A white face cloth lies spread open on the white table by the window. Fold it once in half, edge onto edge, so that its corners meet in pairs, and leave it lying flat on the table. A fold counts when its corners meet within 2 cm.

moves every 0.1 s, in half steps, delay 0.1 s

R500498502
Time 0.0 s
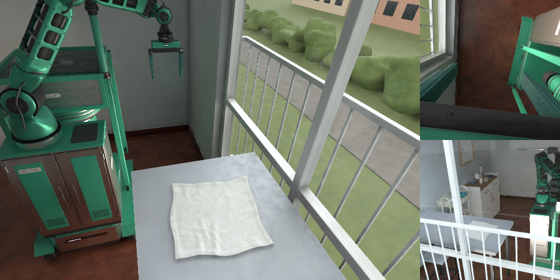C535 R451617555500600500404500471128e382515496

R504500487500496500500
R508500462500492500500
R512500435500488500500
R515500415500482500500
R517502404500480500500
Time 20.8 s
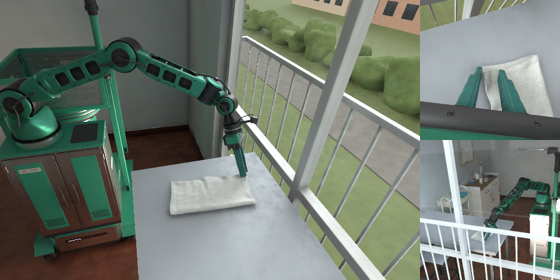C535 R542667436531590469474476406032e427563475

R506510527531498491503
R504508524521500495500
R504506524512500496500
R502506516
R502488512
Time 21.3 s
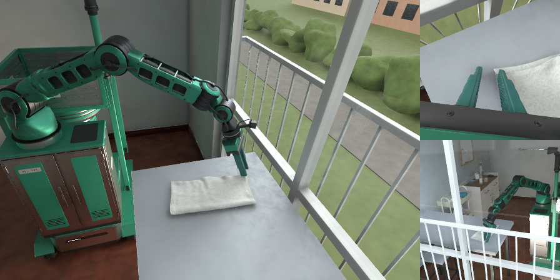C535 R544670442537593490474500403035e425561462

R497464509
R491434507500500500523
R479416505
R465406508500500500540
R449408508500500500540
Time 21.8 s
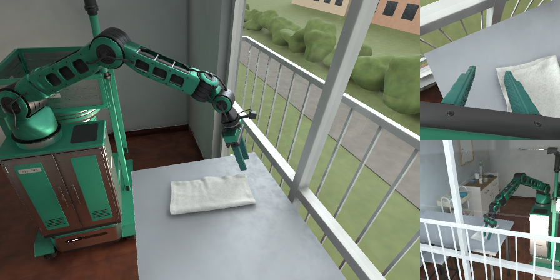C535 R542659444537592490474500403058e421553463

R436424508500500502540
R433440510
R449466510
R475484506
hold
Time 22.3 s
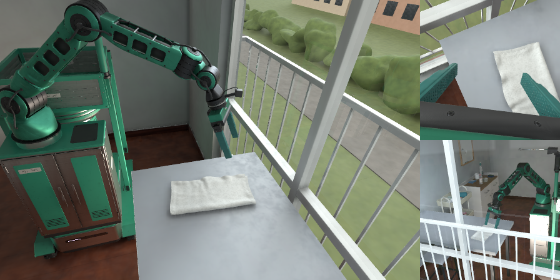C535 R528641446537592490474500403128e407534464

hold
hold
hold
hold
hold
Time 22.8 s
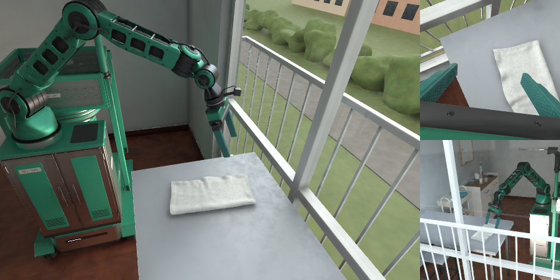C535 R527640446536593491474500403128e407534464

hold
hold
hold
hold
hold
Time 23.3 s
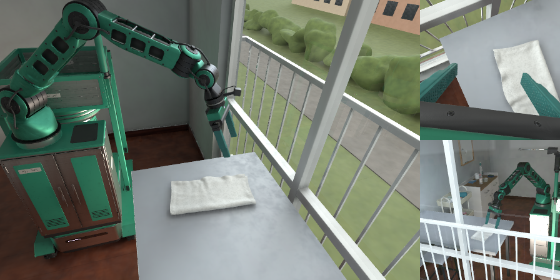C535 R527640446536593491474500403128e407534464

done
